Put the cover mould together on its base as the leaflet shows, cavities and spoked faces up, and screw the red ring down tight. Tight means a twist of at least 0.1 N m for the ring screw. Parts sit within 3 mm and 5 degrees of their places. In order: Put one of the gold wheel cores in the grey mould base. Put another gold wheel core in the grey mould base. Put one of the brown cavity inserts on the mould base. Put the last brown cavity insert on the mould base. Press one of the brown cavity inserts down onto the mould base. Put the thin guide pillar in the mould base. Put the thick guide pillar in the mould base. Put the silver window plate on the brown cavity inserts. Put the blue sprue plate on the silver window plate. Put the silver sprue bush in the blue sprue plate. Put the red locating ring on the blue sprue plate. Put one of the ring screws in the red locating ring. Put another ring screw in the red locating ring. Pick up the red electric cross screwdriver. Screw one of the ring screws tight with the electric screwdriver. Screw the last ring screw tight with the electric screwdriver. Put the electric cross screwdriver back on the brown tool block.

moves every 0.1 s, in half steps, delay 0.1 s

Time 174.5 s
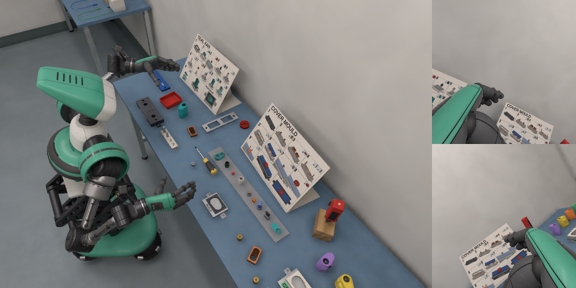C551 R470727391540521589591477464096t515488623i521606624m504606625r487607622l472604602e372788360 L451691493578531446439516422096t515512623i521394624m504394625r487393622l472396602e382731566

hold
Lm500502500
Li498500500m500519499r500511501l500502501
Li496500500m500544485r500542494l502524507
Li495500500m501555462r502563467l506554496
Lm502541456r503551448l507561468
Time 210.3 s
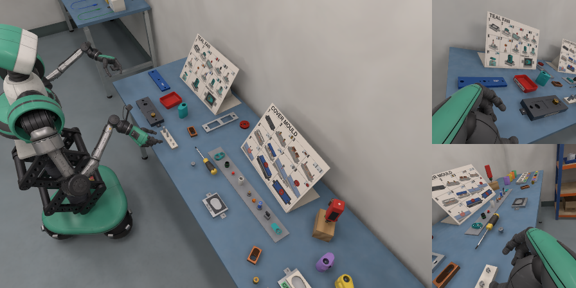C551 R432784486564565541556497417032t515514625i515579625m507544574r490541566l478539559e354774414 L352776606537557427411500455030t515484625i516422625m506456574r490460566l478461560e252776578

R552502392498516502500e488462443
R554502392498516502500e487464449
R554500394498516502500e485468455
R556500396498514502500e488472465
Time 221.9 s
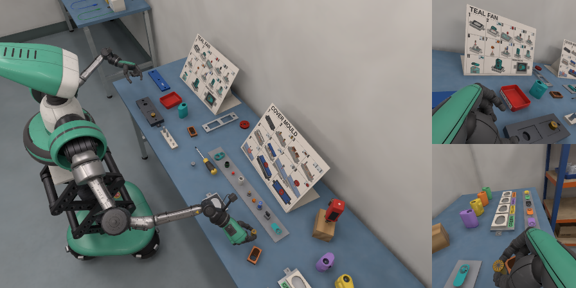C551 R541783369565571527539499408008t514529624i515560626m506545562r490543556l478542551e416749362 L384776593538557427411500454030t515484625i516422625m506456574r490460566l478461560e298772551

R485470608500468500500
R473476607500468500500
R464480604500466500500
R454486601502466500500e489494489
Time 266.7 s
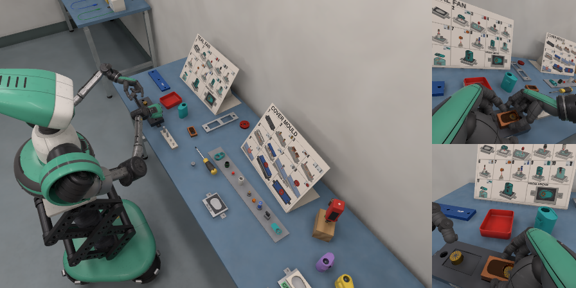C551 R415801548469581550585501552022t515518624i515566625m507545563r490543556l478542551e413764427 L392776556537557427411500455030t515484625i516422625m506456574r490460566l478461560e306772516

hold
hold
hold
hold
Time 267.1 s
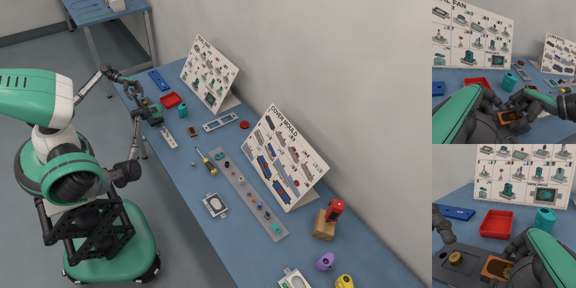C551 R415801548469581550585500552022t517518624i515566625m507545563r490543556l478542551e408766426 L392776556537557427411500455030t515484625i516422625m506456574r490460566l478461560e306771516

hold
R502498502t500510498i501492498
R502496502502500500500t501500500i500499500e510496501
Rt500499500i500501500
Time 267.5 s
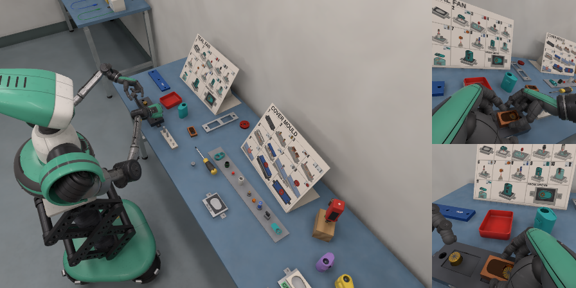C551 R415801548469581550586500552023t517518624i515566625m507545563r490543556l478542551e408766426 L392776556537557427411500455030t515484625i516422625m506456574r490460566l478461560e306771516

R502494498t500499500i500502500
R503482492t500499500i500503500e518496494
R508466483t500501500i500501500e537490488
R515446472500504500500t500496500i500508500m500499502r500499502l500499501e562482482
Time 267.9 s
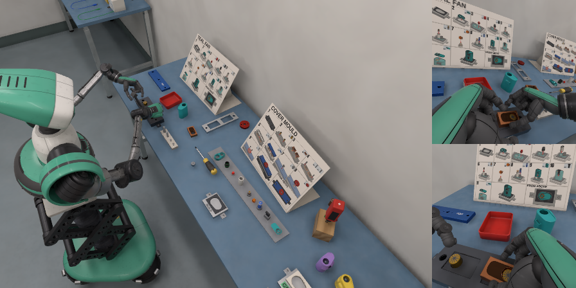C551 R416799548470580551586500552026t517515624i515568625m507545563r490543556l478542551e410766426 L392776556537557427411500455030t515484625i516422625m506456574r490460566l478461560e306771516

R526440455500508500500t499491500i500514500m500499506r500498504l500499504e571480471
R542456436500520502500t499486500i500519500m500498507r500497505l500499503e554504454
R556478418500532502500t499484500i500519500m500499507r500499506l501499505e530526441
R563498409500540504500t499486500i500517500m500500506e516538434
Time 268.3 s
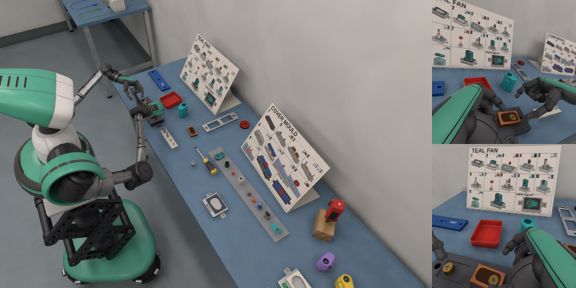C551 R421788540474580554589499545040t516507625i515582626m507544568r490541559l478541554e422763420 L393776556537557427411500455030t515484625i516422625m506456574r490460566l478461560e306771516

R565498409502540502500t499490500i500511500r500500504l500500503e514532434
R565500411502542502500t500497500l500500502e510528437
R565500411502542502500t500501500r500500502l500500502e506524441
R565498411502542502500r500500501e504520443
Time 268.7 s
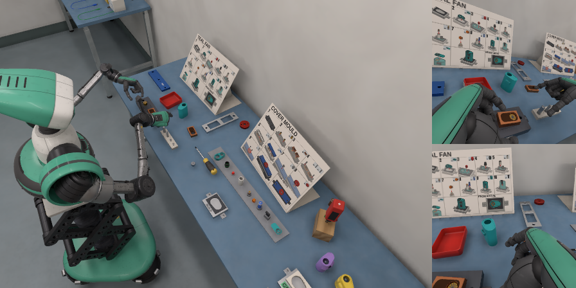C551 R436787520491579561599500516063t515493625i515599626m507544574r490540565l478540558e425771404 L392776556537557427411500455030t515484625i516422625m506456574r490460566l478461560e306771516

R567498409502542502500e505518445
R565500409502542500500l501499501e503516449
R565502411502542500500e501514452
R565500411502542500500e500510456
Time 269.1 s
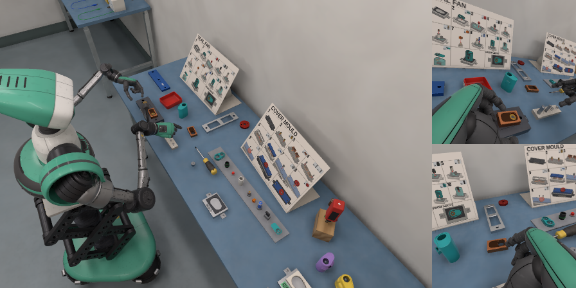C551 R447787504506578563600500491062t515495625i515599626m507544574r490541566l478540559e426774395 L392776556537557427411500455030t515484625i516422625m506456574r490460566l478461560e306772516

R567500411502542502500e500508458
R565500411502544502500e500506462
R565500411500544500500e500504464
R565500411500542500500e501502466
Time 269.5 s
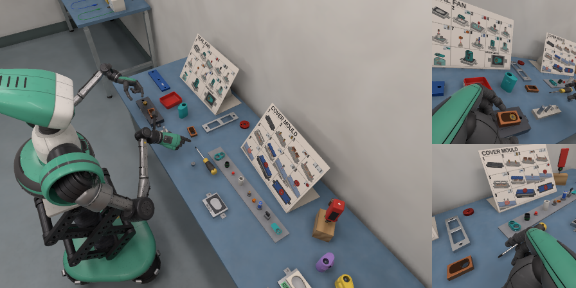C551 R460786486523577560593501463062t515495625i515599626m507544574r490540566l479539560e426776386 L392776556537557427411500455030t515484625i516422625m506456574r490460566l478461560e306772516

R566500413500542500500e501500468
R566502413502542500500e501500470
R566500413502542498500e503498474
R566500413500542498500e504498476
